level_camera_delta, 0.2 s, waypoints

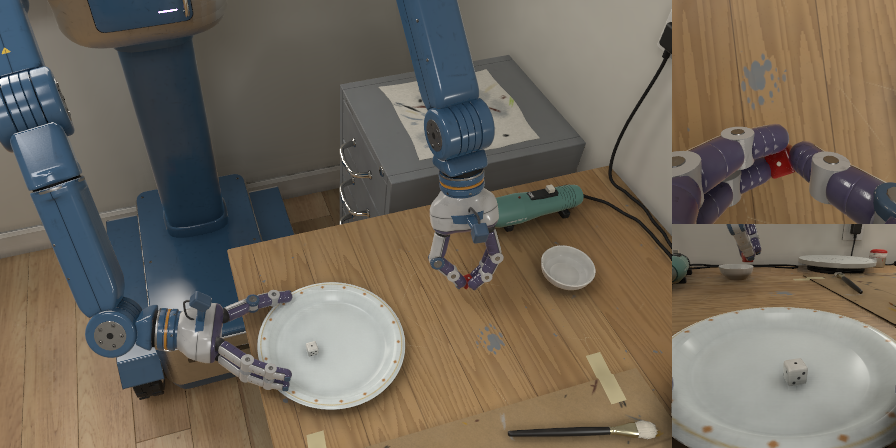R -83 791 512, 99 15 3, 4 -7 -100, 126, tips 0 -75 146, 12 74 147, -12 74 146. L 191 739 579, 15 94 -30, -99 12 -12, 4, tips 0 12 145, 12 -6 144, -12 -14 147. Camera 823, 0 73 68, 100 0 0

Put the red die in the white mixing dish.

R500504500500500501500t500500500i500500500m500500500 L549500517501494499496t500494497i500501500m500512496
